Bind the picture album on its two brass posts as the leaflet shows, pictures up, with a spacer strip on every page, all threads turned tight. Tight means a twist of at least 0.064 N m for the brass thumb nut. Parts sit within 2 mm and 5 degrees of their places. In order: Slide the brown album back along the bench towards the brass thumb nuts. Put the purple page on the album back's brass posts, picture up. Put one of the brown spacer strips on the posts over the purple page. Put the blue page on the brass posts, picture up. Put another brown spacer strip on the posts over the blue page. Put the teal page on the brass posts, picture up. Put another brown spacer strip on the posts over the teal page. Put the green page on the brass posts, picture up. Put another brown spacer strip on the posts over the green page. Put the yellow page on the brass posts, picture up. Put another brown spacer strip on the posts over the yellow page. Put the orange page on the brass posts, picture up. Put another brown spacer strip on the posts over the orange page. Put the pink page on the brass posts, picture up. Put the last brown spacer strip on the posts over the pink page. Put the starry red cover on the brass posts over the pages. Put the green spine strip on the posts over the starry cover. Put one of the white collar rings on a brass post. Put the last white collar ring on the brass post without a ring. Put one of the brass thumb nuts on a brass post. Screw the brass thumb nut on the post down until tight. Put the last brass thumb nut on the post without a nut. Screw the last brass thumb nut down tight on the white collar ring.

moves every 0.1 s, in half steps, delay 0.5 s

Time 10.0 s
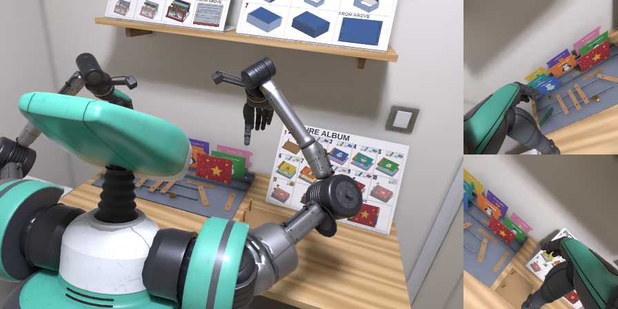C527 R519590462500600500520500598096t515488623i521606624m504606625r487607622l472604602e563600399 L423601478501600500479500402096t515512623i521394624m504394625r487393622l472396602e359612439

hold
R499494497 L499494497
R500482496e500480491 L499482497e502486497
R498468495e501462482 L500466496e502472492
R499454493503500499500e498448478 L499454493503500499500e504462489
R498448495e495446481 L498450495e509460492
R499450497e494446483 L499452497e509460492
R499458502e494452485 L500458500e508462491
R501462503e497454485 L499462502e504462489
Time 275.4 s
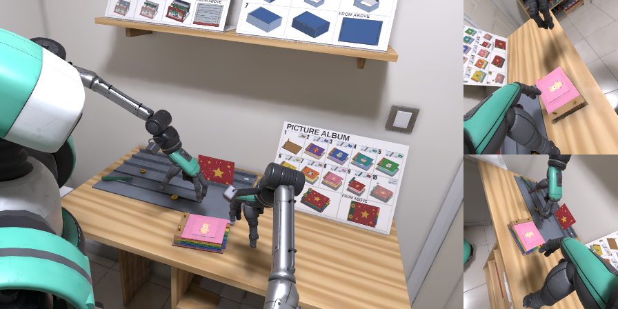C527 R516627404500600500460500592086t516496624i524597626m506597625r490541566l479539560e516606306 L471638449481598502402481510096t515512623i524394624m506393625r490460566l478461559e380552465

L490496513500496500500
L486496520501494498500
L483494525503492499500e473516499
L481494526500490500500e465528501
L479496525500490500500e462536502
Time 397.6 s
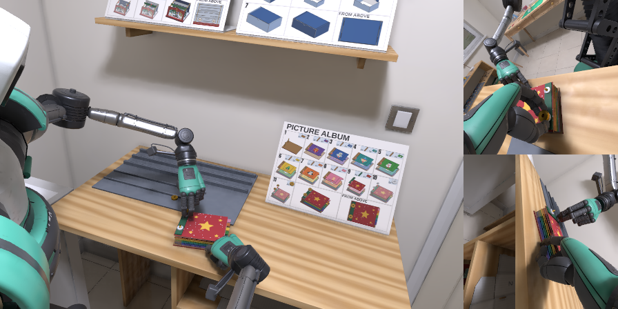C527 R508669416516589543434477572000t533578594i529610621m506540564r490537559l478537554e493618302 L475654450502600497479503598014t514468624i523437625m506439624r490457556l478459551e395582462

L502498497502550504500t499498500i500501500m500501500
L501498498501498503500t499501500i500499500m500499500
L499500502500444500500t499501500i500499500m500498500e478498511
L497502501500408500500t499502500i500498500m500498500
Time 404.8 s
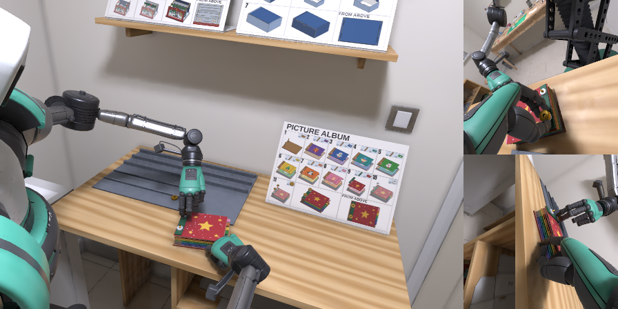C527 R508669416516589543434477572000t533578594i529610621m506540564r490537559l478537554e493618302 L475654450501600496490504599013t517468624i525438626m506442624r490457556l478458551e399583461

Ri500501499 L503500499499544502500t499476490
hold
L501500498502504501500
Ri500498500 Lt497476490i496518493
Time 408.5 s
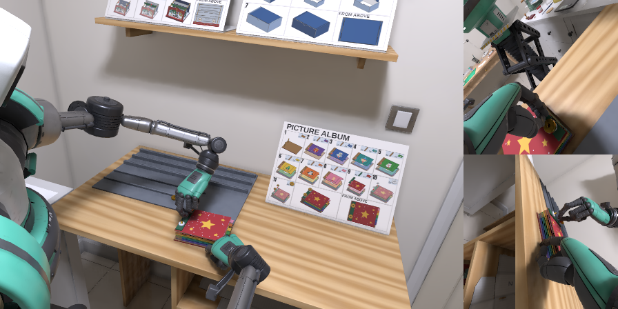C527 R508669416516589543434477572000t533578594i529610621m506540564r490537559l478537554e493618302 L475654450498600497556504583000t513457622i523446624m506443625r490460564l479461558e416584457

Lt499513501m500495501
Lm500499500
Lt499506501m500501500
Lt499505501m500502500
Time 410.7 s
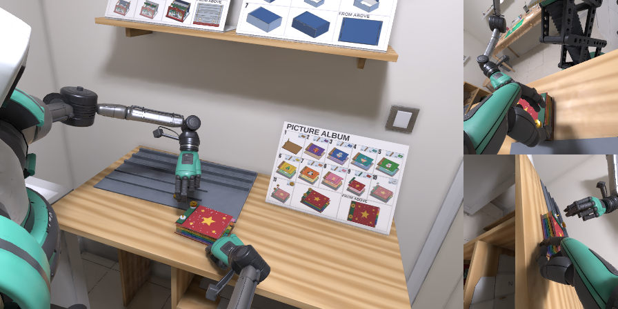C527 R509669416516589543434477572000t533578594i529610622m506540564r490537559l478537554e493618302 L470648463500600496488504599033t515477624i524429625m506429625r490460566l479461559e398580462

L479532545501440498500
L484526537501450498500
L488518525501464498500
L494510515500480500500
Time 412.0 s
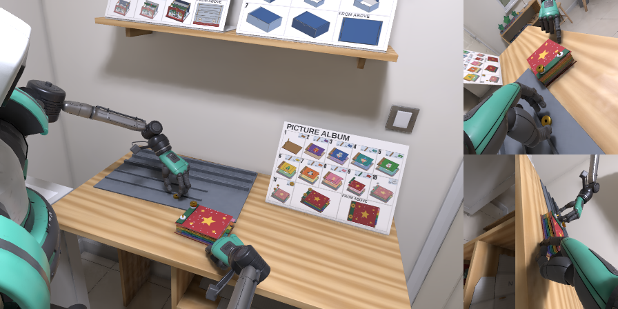C527 R509669416516589543434477572000t533578594i529610622m506540564r490537559l478537554e493618302 L462659484503600498412504548033t515477624i524429625m506429625r490460566l479461559e376578461

Ri500499501 L500512500t500498500i500503500m500503500
Ri500500501 Lt500493500i500508500m500509500
Ri500499501 Lt500489500i500512500m500512500
L500506500t500489500i500505500m500505500
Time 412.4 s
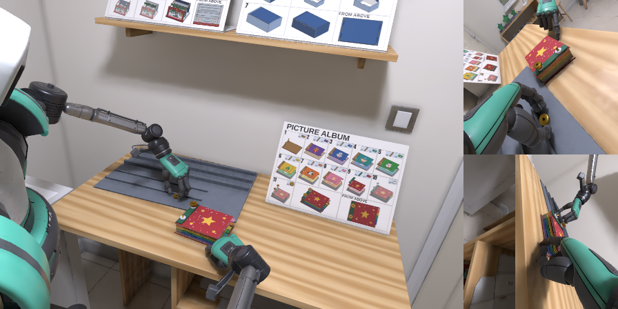C527 R509669416516589543434477572000t533578594i529610621m506540564r490537559l478537554e493618302 L462663485503600499413503548033t515477624i524429625m506429625r490460566l479461559e377579461

Lt500498500i500505500m500502500
Lt500494498i500502499m500504498
Lt501489496i499505498m500507496r500500497l500500498
Lt501483495i499506498m499509496l501500497
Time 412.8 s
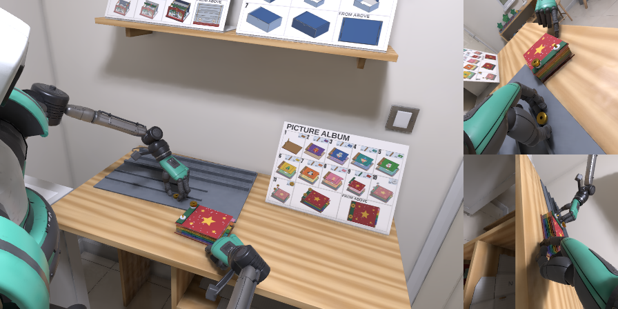C527 R508669416516589543434477572000t533578594i529610621m506540564r490537559l478537554e493618302 L462665485503600499412503548025t515475624i524435625m506435626r490460566l479461559e378580461

Li499504498r500500497
Lt501484496i499504499m500509497r500500497l501499497
L501504498
Ri501499500 L501498498t500484495r500500497l500500498
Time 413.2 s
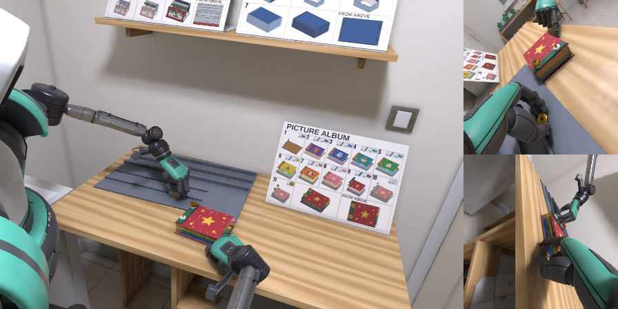C527 R508669416516589543434477572000t533578594i528610621m506540564r490537559l478537554e493618302 L462665485503600499412503548017t515472624i524442625m506439625r490460566l479461559e378580461

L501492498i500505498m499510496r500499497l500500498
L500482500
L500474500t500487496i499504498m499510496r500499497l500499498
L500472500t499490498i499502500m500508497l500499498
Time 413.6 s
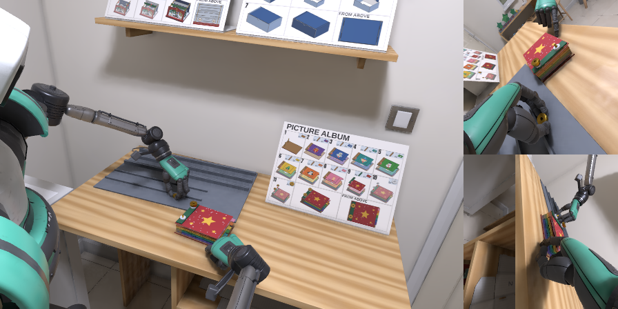C527 R508669416516589543434477572000t533578594i528610622m506540564r490537559l478537554e493618302 L462665485503600499412503548014t515470624i523443624m506439625r490460561l479460555e378580461

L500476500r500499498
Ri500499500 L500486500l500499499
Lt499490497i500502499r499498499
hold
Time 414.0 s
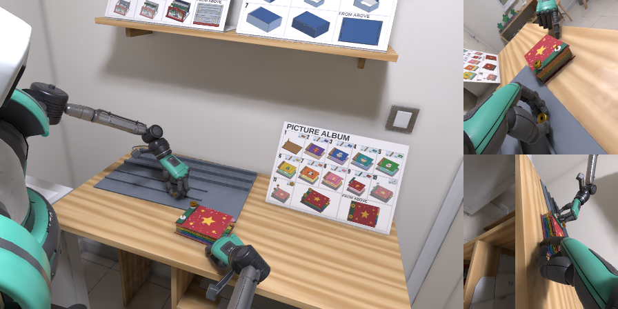C527 R509669416516589543434477572000t533578594i529610621m506540564r490537559l478537554e493618302 L462663485503600499412503548014t516470624i524443624m506439626r490459558l479460553e377580461

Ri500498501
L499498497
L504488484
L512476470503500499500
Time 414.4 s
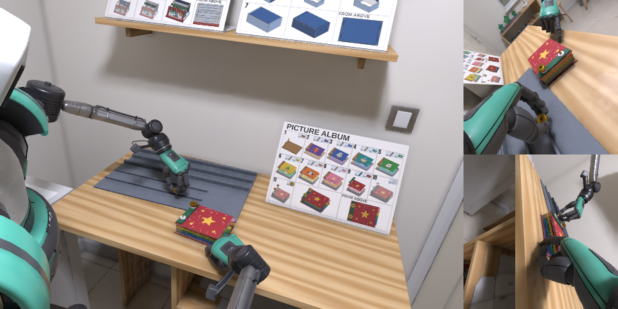C527 R509669416516589543434477572000t533578594i529610621m506540564r490537559l478537554e493618302 L462659485503600499413503548014t515470624i523444625m507438626r490458556l478459551e376578461

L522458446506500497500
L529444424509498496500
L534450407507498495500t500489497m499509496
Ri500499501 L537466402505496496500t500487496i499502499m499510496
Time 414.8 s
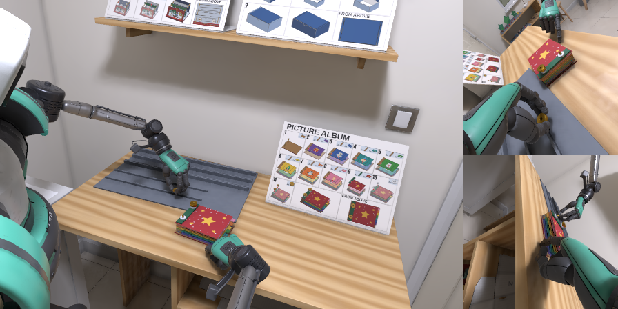C527 R508669416516589543434477572000t533578594i529610621m506540564r490537559l478537554e493618302 L462658484503600499412503548013t515470624i523444624m507438626r490457556l478458551e376578461

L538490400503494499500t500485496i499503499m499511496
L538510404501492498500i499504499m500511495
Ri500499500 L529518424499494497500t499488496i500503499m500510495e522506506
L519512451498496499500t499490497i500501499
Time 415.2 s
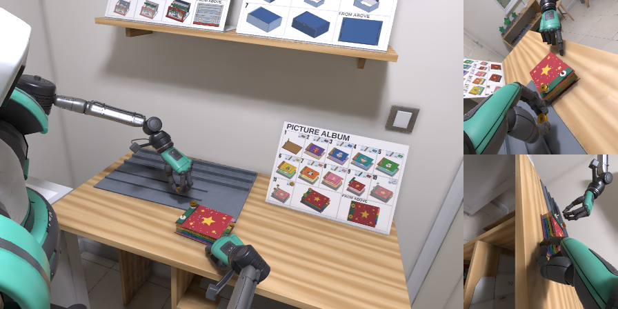C527 R508669416516589543434477572000t533578594i529610621m506540564r490537559l478537554e493618302 L467649472505600504412503548013t515470624i523444624m507438626r490457556l478458551e371574460

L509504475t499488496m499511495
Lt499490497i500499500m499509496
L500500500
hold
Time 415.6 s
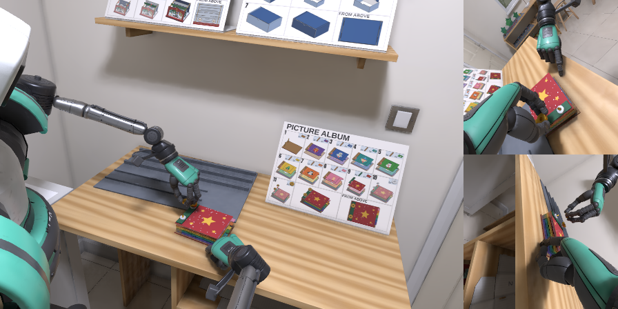C527 R509669416516589543434477572000t533578594i529610622m506540564r490537559l478537554e493618302 L475648451506600506410503544012t515469624i523445624m506438626r490457556l478458551e371574460

L500500500m500510496
L495500497500498500500
L488500493
L483504490503500499500t499489497i500501500
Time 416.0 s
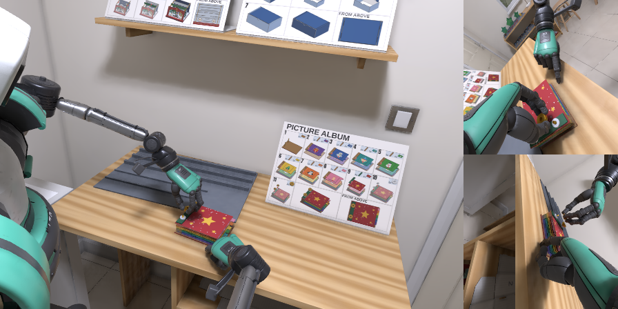C527 R508669416516589543434477572000t533578594i529610621m506540564r490537559l478537554e493618302 L476649446506600506410503543013t515469624i523445624m506438626r490457556l478458551e373575461

L484506488503500499500
L489508491
L495506497t499488497m500511495
hold
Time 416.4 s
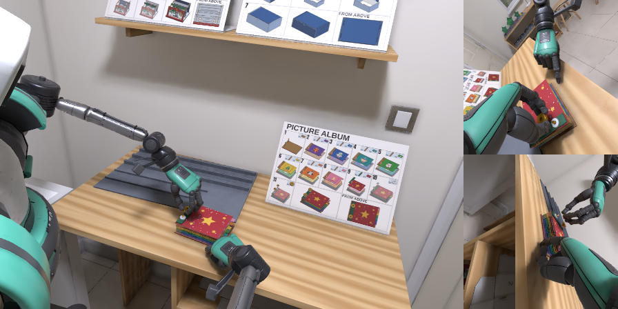C527 R509669416516589543434477572000t533578594i529610621m506540564r490537559l478537554e493618302 L476649446506600506409503542013t515469624i523444624m506438626r490457556l478458551e373575461

L500500500t499488496
Lt499487496i499501500
Lm499512495
hold
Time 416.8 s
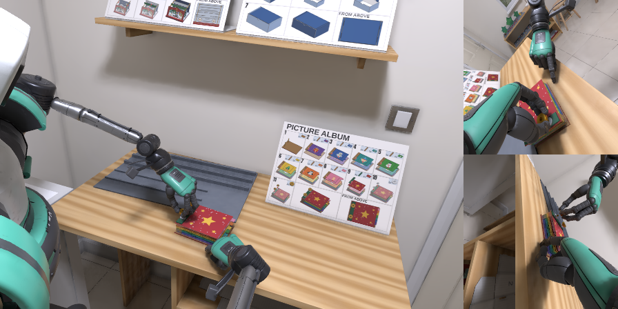C527 R508669416516589543434477572000t533578594i529610621m506540564r490537559l478537554e493618302 L473651444507600507409503542013t515469624i523445624m506438626r490457556l478458551e371574460

L498500499
hold
L497502501
L498504499
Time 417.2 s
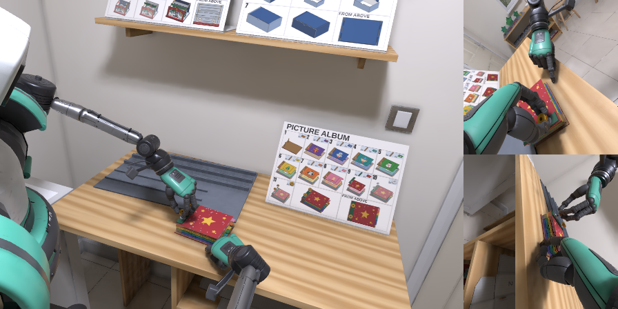C527 R508669416516589543434477572000t533578594i529610621m506540564r490537559l478537554e493618302 L473651444507600507409503542013t515469624i523445624m507438626r490457556l478458551e370574460

L500506500
L500504500
hold
hold
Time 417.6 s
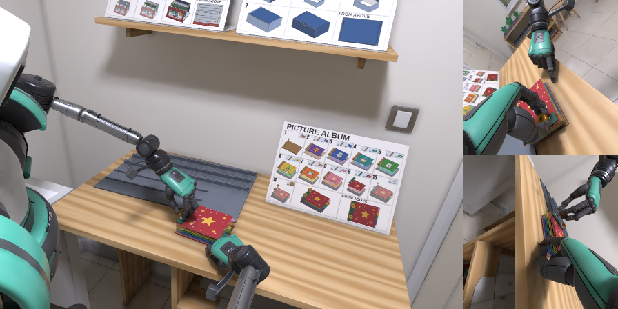C527 R508669416516589543434477572000t533578594i529610621m506540564r490537559l478537554e493618302 L472651444507600507409503542012t515469624i523445624m506438626r490457556l478458551e370574460

hold
hold
L499502502498500499500t498488496
L501502503
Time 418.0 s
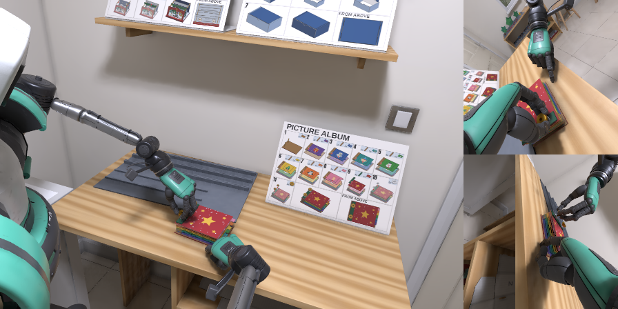C527 R508669416516589543434477572000t533578594i529610621m506540564r490537559l478537554e493618302 L472652444507600507409503542012t515469624i523445624m506438626r490457556l478458551e370574460

L501504503498500499500
Lt499486496i500502499m500513494
L500506500
Ri501498501 L501504498
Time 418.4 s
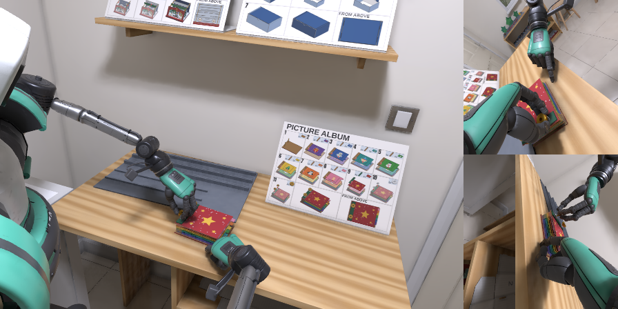C527 R508669416516589543434477572000t533578594i529610621m506540564r490537559l478537554e493618302 L472652444507600507409503542012t515469624i523445624m506438626r490457556l478458551e370574460

hold
hold
R497502501498504499500
R490502501498510499500
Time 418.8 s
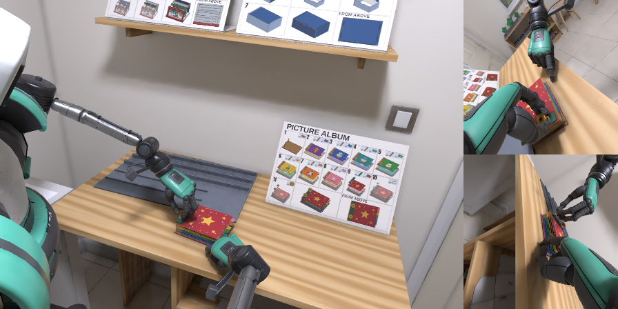C527 R508669416516589543434477572000t533578594i529610621m506540564r490537559l478537554e492618302 L472653444508600506409504542012t514469624i523445624m507438626r490457556l478458551e370574460

R480502503500520500500
R475502504500526500500
R474502506499528497500
R475500507499526497500
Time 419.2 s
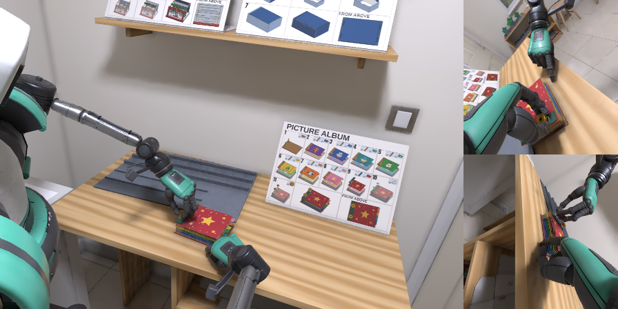C527 R508669416516589543435477572000t533578594i529610622m506540564r490537559l478537554e493618302 L472653444508600506409504542012t514470624i523446623m507439626r490457556l478458551e371574460

R483502509500520500500i500500499
R494502510500512500500
R500502509i500501500
R501500507i500499501
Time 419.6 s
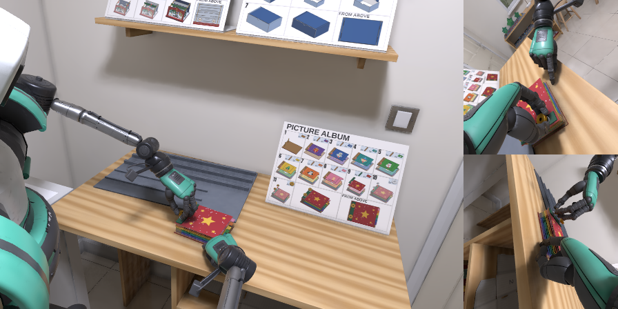C527 R505669416522589540446477581000t533578594i529609622m506540564r490537559l478537554e492619299 L472653444508600506409504542012t514470624i523446623m507439626r490457556l478458551e371574460

Ri500500501
hold
Lt501485496i500499500
Ri500502499
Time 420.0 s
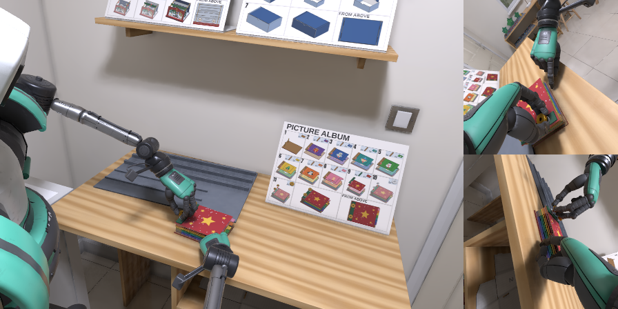C527 R502669418527589537456477587000t533578594i529609621m506540564r490537559l478537554e490622298 L472653444508600506409504542012t514470624i523446623m507439626r490457556l478458551e371575460

L498504499500504500500t501482494i500501499m498514493
L497504501500528500500t501480493i500503499m498515492
L495504502499552502500t501479493i499504499m499516492
Ri501499500 L496502502499566502500t501481494
L496502502499580502500t500481494
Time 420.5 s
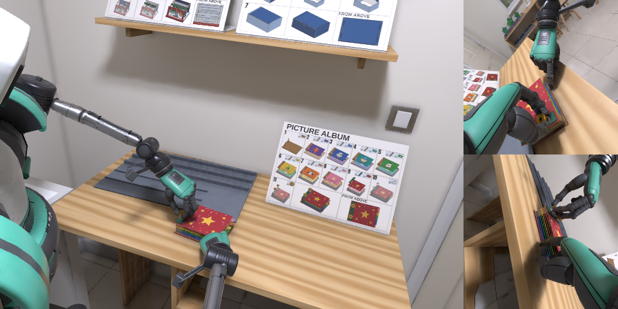C527 R502669419527589537456477587000t533578594i529610622m506540564r490537559l478537554e489622298 L472653444508600506409504542013t514470624i523445623m507439626r490457556l478458551e371574460

L496502502499594502500
Ri500499500 L498502503497602501500e586524507
L498502503497604501500
Ri500499500 L500502504499604502500
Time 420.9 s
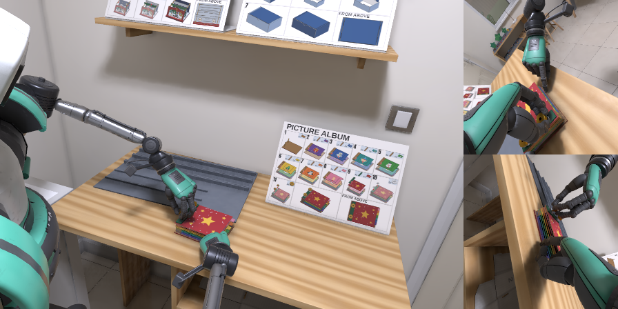C527 R502669419527589537456477587000t533578594i529611621m506540564r490537559l478537554e489622299 L472653445509600504423504563011t515468624i523446623m506438625r490457556l478458551e372575461

L501500503500604504500t499480493i500501500
Ri500498501 L503500502500604504500e597506483
L505500503501604503500
L505500503501604503500
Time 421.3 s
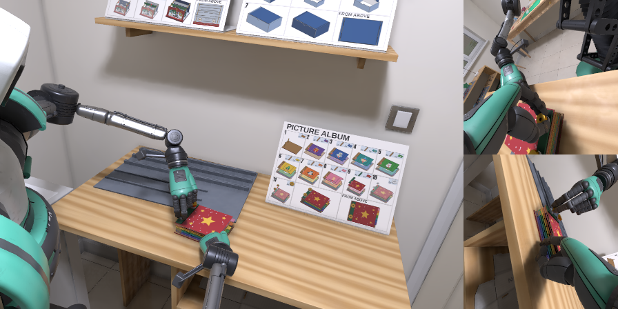C527 R502669419527589537456477587000t533578594i529610621m506540564r490537559l478537554e489622299 L471653446510599497480505598011t515469624i523447623m506439625r490457556l478458551e385580462

L506498501502598504500t499484495m499514494
L511498493508564507500t499494498i500501500m500505498
L515496486517520507500t500501500i500499500m500499500
L513498489513462505500i500499500e505494498
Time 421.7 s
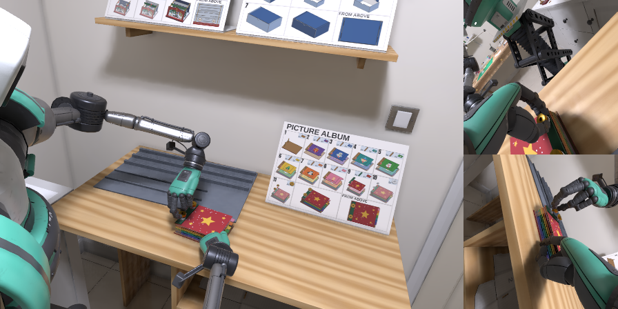C527 R502669419527589537456477587000t533578594i529610621m506540564r490537559l478537554e490622298 L471653447506599491553504585011t516469624i523446624m506439625r490457556l478458551e405583460

L506500497505416503500t499502500i500498500m500499500e471498511
L500500504500392500500t499503500i500498500m500499499
L497502505501388498500t500505500i500493500m500496499r500501501l500500501
L496500502501388498500t500505500i500489501m500495499r500502504l500501504e406494525
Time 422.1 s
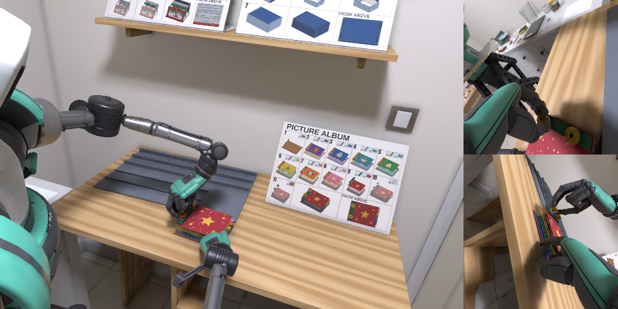C527 R502669419527589537456477587000t533578594i529609621m506540564r490537559l478537554e490622298 L472653447498600494589504544012t516469624i523446624m506438626r490457556l478458551e418583456

L497500501499388497500i500490501m500495499r500501503l500501503
L498500503499386497500i500493501m500497500r500501506l501502505
L496500502500386496500l501500503
Ri500501500 L496498502500388496500m499501500r500500504l500500503
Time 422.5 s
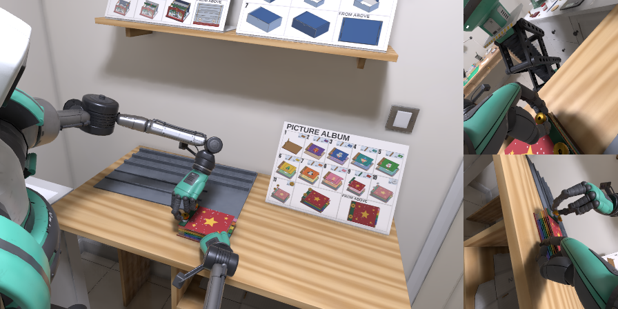C527 R502669419527589537456477587000t533578594i529609621m506540564r490537559l478537554e489622298 L473653446498600497548504588018t516472624i523443624m506434626r490457556l478458551e414583458

L495500502500390496500m499502499r500500502l500500502
L497500501502406497500m499504499r500500502
L497498501502424497500m500505499
L498498499499434497500m500505500l501500501
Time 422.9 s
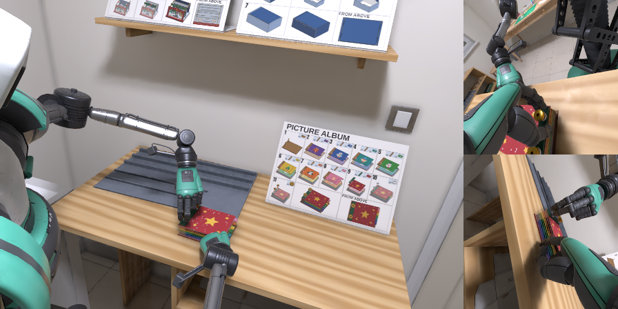C527 R502669419527589537456477587000t533578594i529609621m506540564r490537559l478537554e490622298 L473653446500600497467503594031t516476624i523432625m507427625r490459562l478460556e393582462

L498500499499438497500t499500500r500501501
Ri500499500 L498500499501440498500m500504500l501501501
L498498499501440498500i500501500
L498498499501438498500
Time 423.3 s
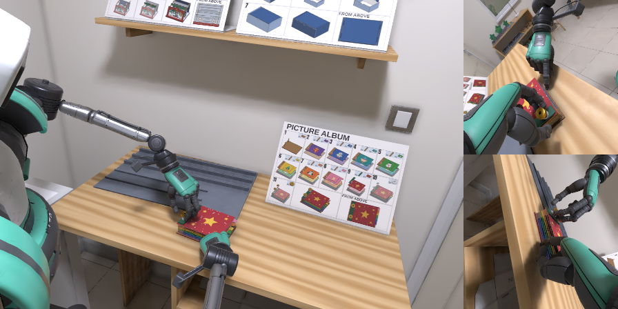C527 R502669419527589537456477587000t533578594i528610621m506540564r490537559l478537554e490622298 L473653446502600499412502548032t516476624i523430625m506427625r490459565l478460559e375577461

L498500499500430500500
L501500498501418498500e533512507
L501498498501406498500m501501499
L504496498501396498500i500503499
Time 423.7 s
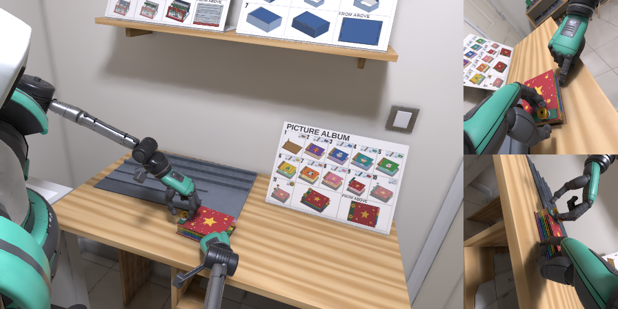C527 R502669419527589537456477587000t533578594i529610621m506540564r490537559l478537554e490622298 L472653446503600500400503504031t515476624i524429626m506430626r490460566l479461560e369575460

L502500497501390498500m500499500
L503498495503388499500m500498501e609548498
L501498494502400501500i499500500
L502498497501442503500m500499500
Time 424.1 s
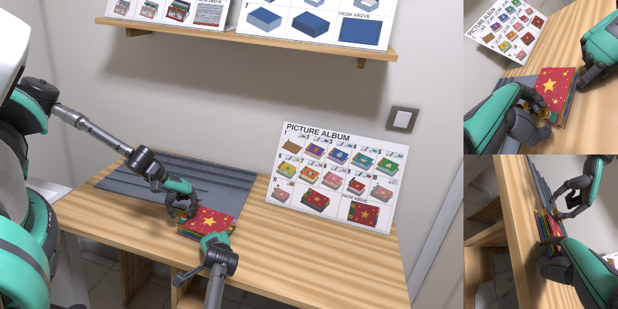C527 R502669419527589537456477587000t533578594i529610621m506540564r490537559l478537554e490622298 L472653446503600501413503451031t515476624i524429626m506432625r490460566l479461560e372576460

Ri501499501 L499500497i500499501
hold
hold
hold
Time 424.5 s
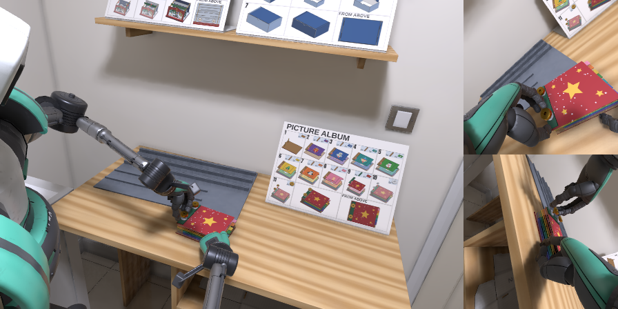C527 R502669419527589537456477587000t533578594i528610621m506540564r490537559l478537554e489622298 L472653446502600503474504404030t515476624i524431625m507431625r490460566l479461560e390585461

Ri501500500 L508500502t500496500i500506499m500505500
L512500502t500490500i500512499m500510500
Ri501501500 L508500502t500489500i500511500m500511500
L502500501500510500500t500492500i500498500m500505500
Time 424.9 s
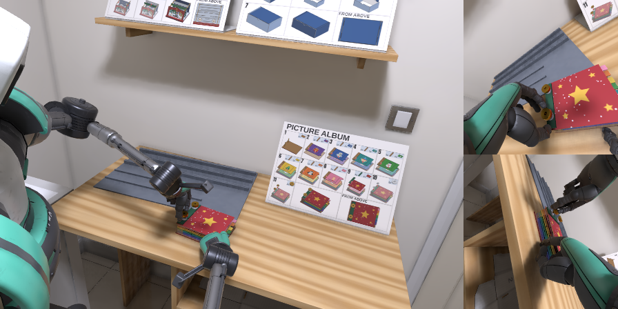C527 R502669419527589537456477587000t533578594i529610622m506540564r490537559l478537554e489622298 L472653445501600503490503401031t515476624i524430626m507430625r490460566l479461560e397588460

Ri500499500 L500500500500548500500t501497499i499502499m500502499l500500499
Ri500497500 L499502502500586500500t502489495i498507497m499505496r500500497l500500498
Ri500498500 L497502505499606502500t502482493i498511497m499509495l501500497
Ri500499500 L497502505499610502500t502480493m500509496r500500497
